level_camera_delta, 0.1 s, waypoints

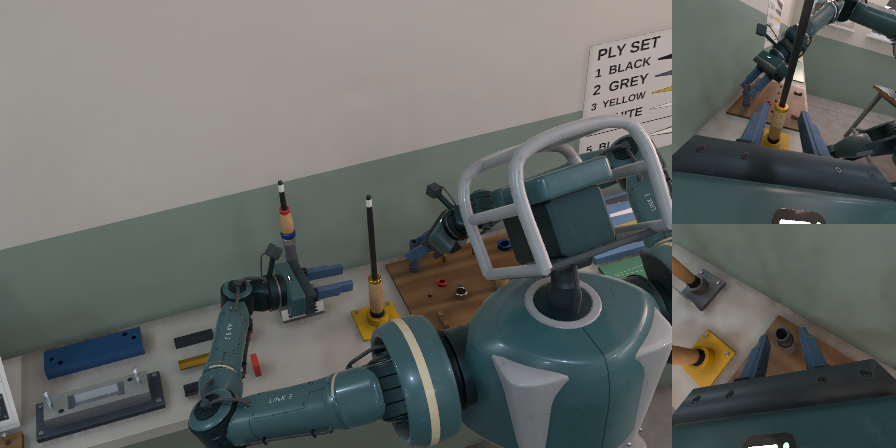R 73 1173 1378, -62 71 33, 47 0 88, 41. L -81 1093 1211, 92 14 36, 37 0 -93, 42. Base. Camera 1236, -5 62 78, 100 8 0

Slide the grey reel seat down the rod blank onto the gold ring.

R500526500500500500500 L500500500499500500500 B500500500
